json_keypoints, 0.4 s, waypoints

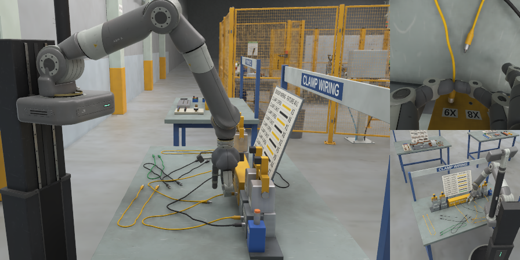R 573 214 898, 3 2 -100, -44 90 0, 0, tips 0 -14 159, 30 94 177, 0 7 161, -30 95 176. Base. Camera 933 -948 1409, -37 90 -22, 92 38 0
{"arm": {"points": [569.8, 212.5, 1017.8, 577.2, 205.4, 897.8, 568.4, 223.4, 897.8], "thumb": [0.0, -13.6, 159.0], "index": [30.3, 94.1, 176.5], "middle": [0.0, 7.0, 160.8], "ring": [-30.3, 95.0, 176.0]}, "base": [0.0, 0.0, 0.000]}

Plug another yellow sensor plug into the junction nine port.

{"arm": {"points": [578.9, 216.4, 1021.0, 587.4, 209.8, 901.1, 578.6, 227.8, 901.1], "thumb": [0.0, 0.7, 149.4], "index": [30.3, 94.2, 176.4], "middle": [0.0, -13.7, 146.3], "ring": [-30.3, 95.2, 175.9]}, "base": [0.1, 0.0, 0.001]}
